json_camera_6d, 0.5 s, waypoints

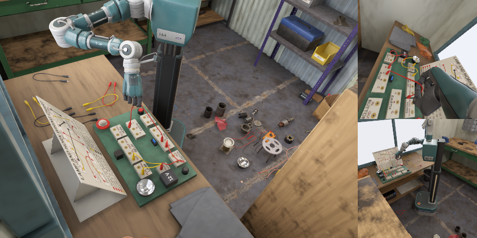R -176 -61 1104, -13 66 74, 19 75 -63, 0, tips 17 42 107, 20 51 108, 6 45 63, -10 43 56, -22 42 51. Base. Camera 1791, 14 -66 -74
{"arm": {"position": [-0.176, -0.061, 1.104], "rotation": [0.974, -0.057, 0.221, 0.187, 0.751, -0.633], "gripper": 0.000, "thumb": [0.017, 0.042, 0.107], "index": [0.020, 0.051, 0.108], "middle": [0.006, 0.045, 0.063], "ring": [-0.010, 0.043, 0.056], "little": [-0.022, 0.042, 0.051]}, "base": [0.000, 0.000, 0.000]}

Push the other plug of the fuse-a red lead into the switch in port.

{"arm": {"position": [-0.176, -0.062, 1.103], "rotation": [0.974, -0.057, 0.220, 0.187, 0.750, -0.634], "gripper": 0.000, "thumb": [0.019, 0.053, 0.100], "index": [0.021, 0.040, 0.101], "middle": [0.006, 0.045, 0.063], "ring": [-0.011, 0.043, 0.056], "little": [-0.021, 0.041, 0.051]}, "base": [0.000, 0.000, 0.000]}
